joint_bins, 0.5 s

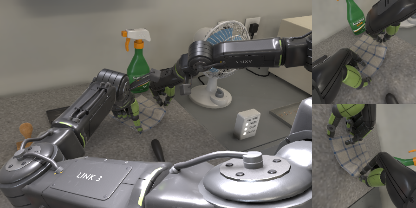R joints 84 15 -97 68 -118 46 -169, 648 -22 38, 24 -23 -94, 67 74 -1, 0, tips 13 40 125, 16 53 126, 6 45 64, -11 42 57, -22 42 52. L joints 63 33 -68 82 62 -54 40, 596 89 24, -10 -32 -94, -98 22 3, 21, tips 15 -23 125, 15 -72 126, 6 -44 74, -10 -40 66, -21 -40 59. Torso joints 429. Camera -58 380 531, 75 -40 -52, -45 -89 4

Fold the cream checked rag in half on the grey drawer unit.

128 128 128 128 128 128 128 0 128 128 128 128 128 128 128 128 128 128 128 128 128 128 128 125 126 127 126 125 131 129 54 128 128 128 128 129 128 128 128 128 128 128 128 128 128 128 128
